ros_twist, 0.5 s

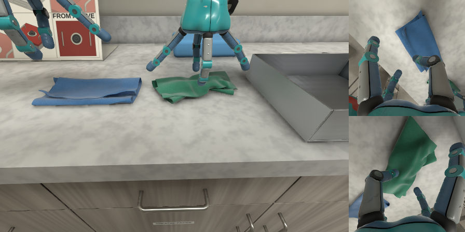R 457 -49 44, 0 0 -100, -100 -5 0, 49, tips 0 -31 123, 94 0 110, 0 31 123, -97 0 107. L 403 200 109, 0 3 -100, 96 27 1, 37, tips 0 25 123, 74 0 123, 0 -25 123, -93 0 111. Base. Head 0 39. Camera 162 0 168, 78 0 -63, 0 -100 0

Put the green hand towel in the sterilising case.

right_twist: {linear: {x: 0.002, y: -0.002, z: 0.037}, angular: {x: 0.00, y: 0.00, z: 0.00}}
right_gripper: {position: 0.049}
right_thumb: {thumb_x: 0.000, thumb_y: 0.000, thumb_z: 0.000}
right_index: {index_x: 0.000, index_y: 0.000, index_z: 0.000}
right_middle: {middle_x: 0.000, middle_y: 0.000, middle_z: 0.000}
right_ring: {ring_x: 0.000, ring_y: 0.000, ring_z: 0.000}
left_twist: {linear: {x: 0.034, y: -0.060, z: -0.006}, angular: {x: 0.02, y: 0.00, z: 0.00}}
left_gripper: {position: 0.037}
left_thumb: {thumb_x: 0.000, thumb_y: 0.000, thumb_z: 0.000}
left_index: {index_x: -0.011, index_y: 0.000, index_z: 0.003}
left_middle: {middle_x: 0.000, middle_y: 0.000, middle_z: 0.000}
left_ring: {ring_x: 0.000, ring_y: 0.000, ring_z: 0.000}
cmd_vel: {linear: {x: 0.000, y: 0.000}, angular: {z: 0.000}}
head: {pan: 0.00, tilt: 0.00}
